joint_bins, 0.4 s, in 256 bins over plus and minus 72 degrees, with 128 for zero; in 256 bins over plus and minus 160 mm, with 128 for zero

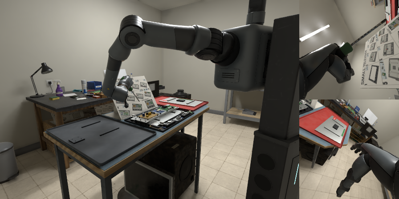R joints 81 119 -104 114 108 -28 -12, 471 -512 183, 0 0 -100, 98 21 0, 96, tips 17 -26 116, 31 121 114, 6 122 115, -20 122 111. L joints 75 92 -121 86 -100 -69 139, 607 403 249, 99 10 -4, -10 85 -51, 0, tips 23 -35 94, 25 -43 67, 6 -39 67, -13 -37 60. Torso joints 732. Base. Camera -389 722 370, 87 -45 -22, -46 -89 -1

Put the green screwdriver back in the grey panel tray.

128 128 128 128 128 128 128 255 128 128 128 128 128 128 128 128 128 128 128 128 118 134 131 137 157 118 129 0 128 128 128 128 128 128 128 128 128 128 128 128 128 128 128 128
